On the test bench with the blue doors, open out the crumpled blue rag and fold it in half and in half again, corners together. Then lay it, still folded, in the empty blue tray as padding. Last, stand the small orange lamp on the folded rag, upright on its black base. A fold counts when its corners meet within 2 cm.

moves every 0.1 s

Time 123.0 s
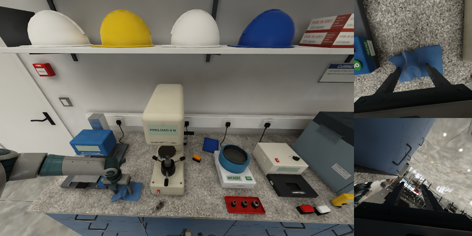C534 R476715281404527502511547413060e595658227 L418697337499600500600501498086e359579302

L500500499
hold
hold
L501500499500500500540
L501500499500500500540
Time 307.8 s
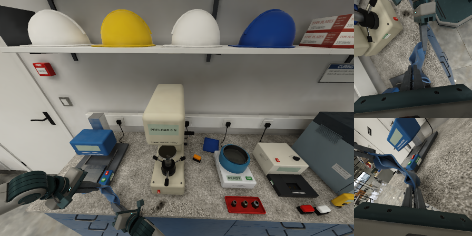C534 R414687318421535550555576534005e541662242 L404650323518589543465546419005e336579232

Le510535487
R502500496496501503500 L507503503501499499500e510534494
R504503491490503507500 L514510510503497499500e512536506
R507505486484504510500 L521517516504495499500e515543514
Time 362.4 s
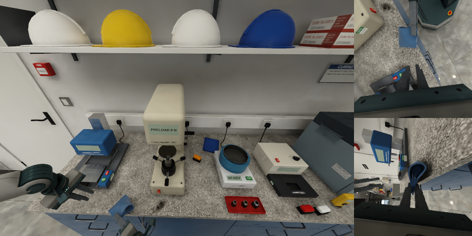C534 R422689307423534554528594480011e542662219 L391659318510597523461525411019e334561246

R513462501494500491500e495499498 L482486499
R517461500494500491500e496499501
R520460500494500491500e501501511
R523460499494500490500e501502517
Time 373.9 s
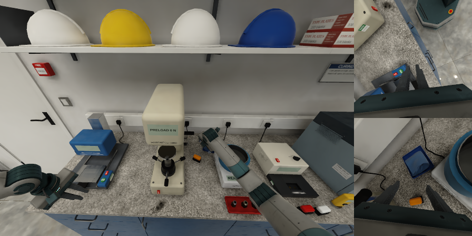C534 R551671406509587548561533428092e589632304 L387657317511596524462526411019e333555240

R481503474482469483500
R480507475483471483500
R480512477484473484500
R481521482489481489500
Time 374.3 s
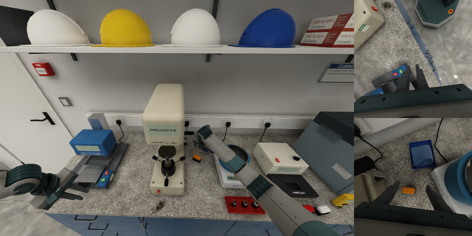C534 R545673399513593535586507449092e587627309 L387657317511596524462526411019e333555240

R482526487e486501504
R486523491
hold
R498505497
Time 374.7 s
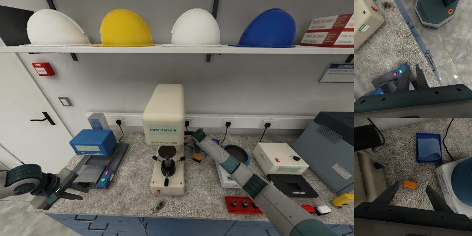C534 R540679396515594531590500457092e584628309 L387657317511596524462526411019e333555240

hold
hold
hold
R498509501500501500500
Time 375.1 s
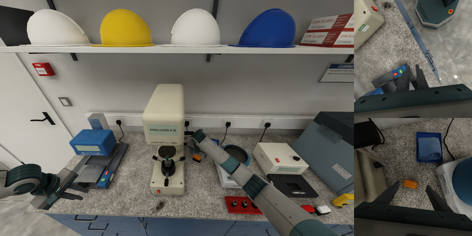C534 R539680395515594531590500457092e584628309 L387657317511596524462526411019e333555240

R496519503500503500500
R495526504500504500500
R496526504500504500500
R498524503
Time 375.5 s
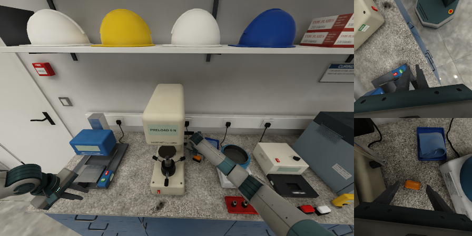C534 R538688397516594530588500453092e580629309 L387657317511596524462526411019e333555240

R500521501
R501520500
R502518500
R502513500
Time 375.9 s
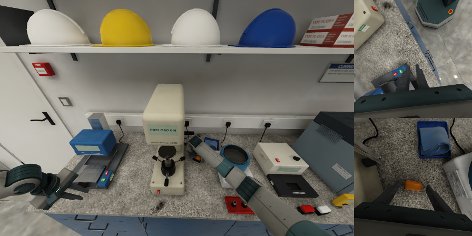C534 R538694397516594530588500453092e577631308 L387657317511596524462526411019e333555240

hold
hold
hold
hold
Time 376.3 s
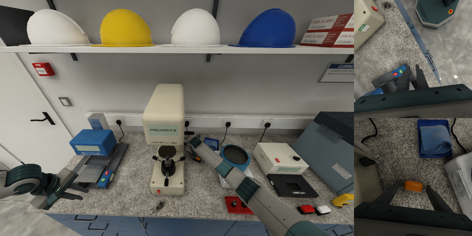C534 R538696398516594530588500453092e577631308 L387657317511596524462526411019e333555240

R501499498500500500494
hold
R501499499500500500494
hold
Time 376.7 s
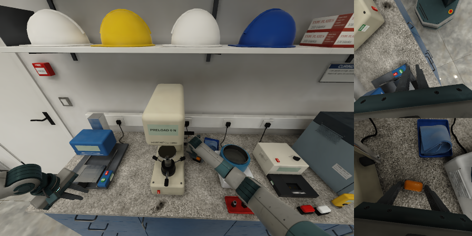C534 R538696397516594530588500453080e577631308 L387657317511596524462526411019e333555240

R501499499500500500494
hold
R501499499500500500494
hold
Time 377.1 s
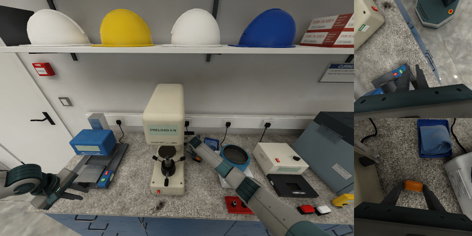C534 R538696397516594530588500453068e577631308 L387657317511596524462526411019e333555240

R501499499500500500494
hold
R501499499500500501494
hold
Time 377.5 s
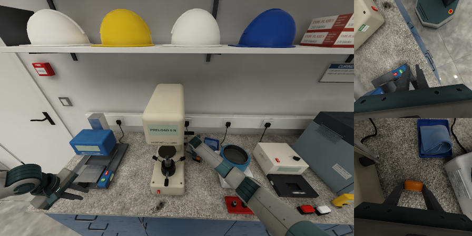C534 R538696397516594530588500453061e577631308 L387657317511596524462526411019e333555240

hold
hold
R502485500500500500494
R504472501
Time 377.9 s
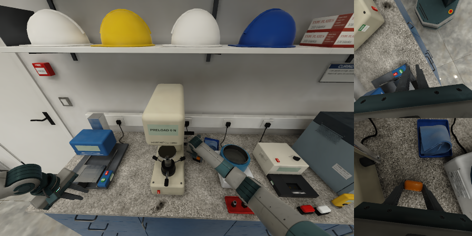C534 R538694397516594530588500453061e577631308 L387657317511596524462526411019e333555240

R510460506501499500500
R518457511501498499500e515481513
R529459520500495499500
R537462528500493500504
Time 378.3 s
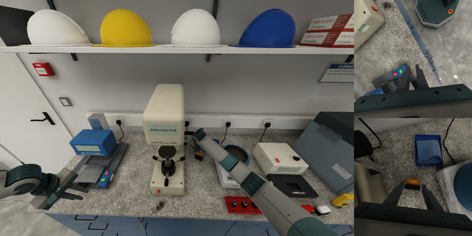C534 R544682402516594531590500456062e582626311 L387657317511596524462526411019e333555240

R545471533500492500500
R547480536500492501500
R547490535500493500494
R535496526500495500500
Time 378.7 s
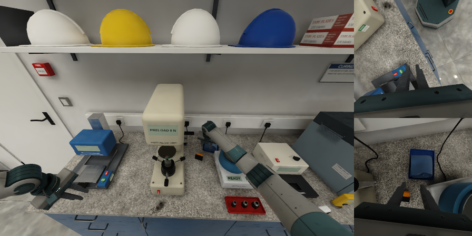C534 R558676413513594531593500463050e588618316 L387657317511596524462526411019e333555240

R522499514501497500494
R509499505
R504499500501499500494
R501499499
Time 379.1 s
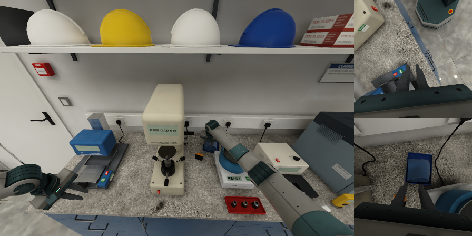C534 R561676416512594532594500465038e589616317 L387657317511596524462526411019e333555240

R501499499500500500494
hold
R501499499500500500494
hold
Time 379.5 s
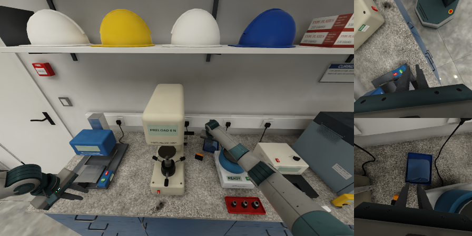C534 R561676416512594532594500465026e589616317 L387657317511596524462526411019e333555240

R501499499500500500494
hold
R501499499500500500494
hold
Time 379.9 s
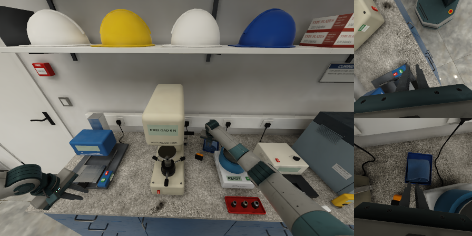C534 R561676416512594532594500465014e589616317 L387657317511596524462526411019e333555240

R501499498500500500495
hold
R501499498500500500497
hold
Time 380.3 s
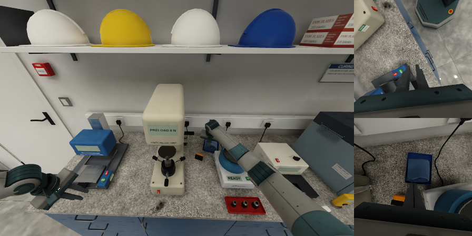C534 R561676416512594532594500465001e589616317 L387657317511596524462526411019e333555240

R500499499500500500540
R493500491500501501540
R483500479499502501540
R473501468497503501540
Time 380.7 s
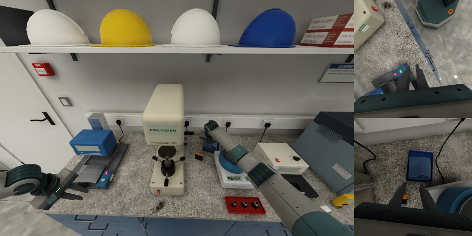C534 R558676412512594531593500464060e589617316 L387657317511597524462526411019e333555240

R468501463497503501540
R467506464496503502500
R469513468495502503500
R473521475494501503500
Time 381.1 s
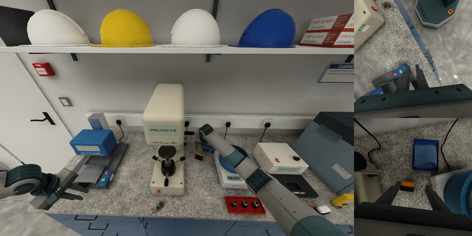C534 R548679402511596527592500461085e587623313 L387657317511596524462526411019e333555240

R476526482493501503500
R483523488494500502500
R490514493
hold
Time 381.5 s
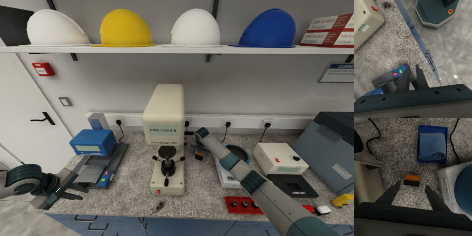C534 R543685398509597521592500461085e582625312 L387657317511597524462526411019e333555240

hold
hold
hold
R501508501
R500517503500500501500
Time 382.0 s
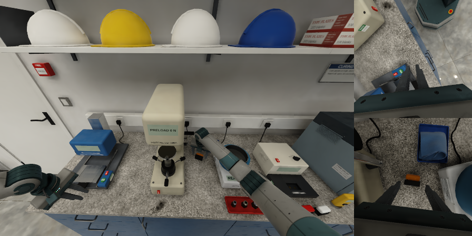C534 R542687399509597521592500461085e582625312 L387657317511596524462526411019e333555240

R500524503
R500525503
R500522502
R500518500
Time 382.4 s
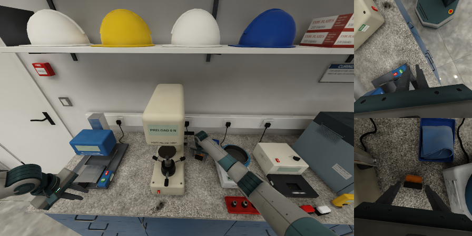C534 R542694399508598520592500461085e579627311 L387657317511596524462526411019e333555240

R501512499
hold
hold
R501500499
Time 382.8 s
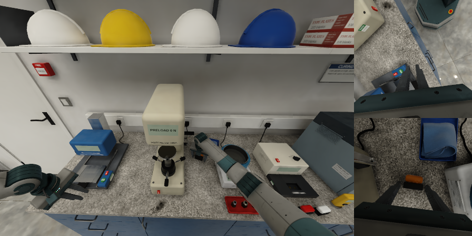C534 R542697400508597521592500461085e578627311 L387657317511596524462526411019e333555240

hold
hold
R501499499500500500492
hold
hold
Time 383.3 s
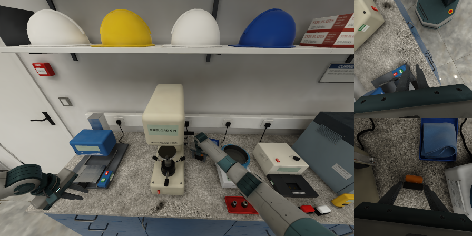C534 R542697400508597521592500461077e578627311 L387657317511596524462526411019e333555240

R501499499500500500492
hold
R501499499500501500492
hold
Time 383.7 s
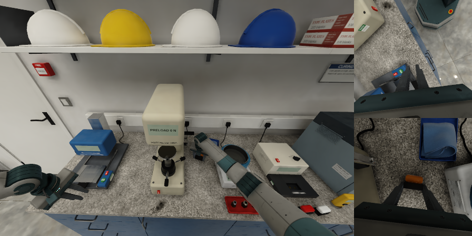C534 R542697400509597521592500461061e578627311 L387657317511596524462526411019e333555240

R501499499500500500492
hold
hold
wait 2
R500493492
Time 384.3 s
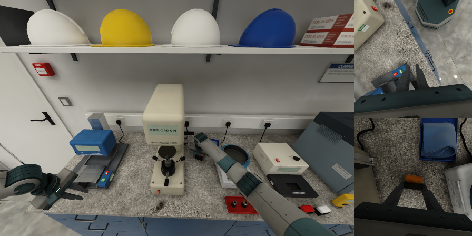C534 R542697400509598520592500461061e578627311 L387657317511596524462526411019e333555240

R500487483e514503493
R500486465501496500500
R500490449500491500500
R500495437500487500500
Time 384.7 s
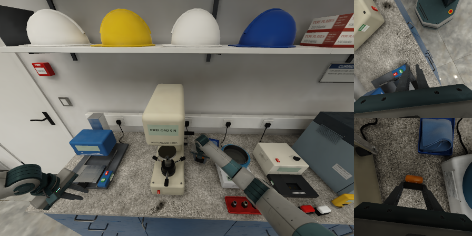C534 R542693391508597522593500464061e585630306 L387657317511596524462526411019e333555240

R500498432499485500500
R500499430499485500500
R500500430499485500500e536513462
R500501433499486500500e533510465
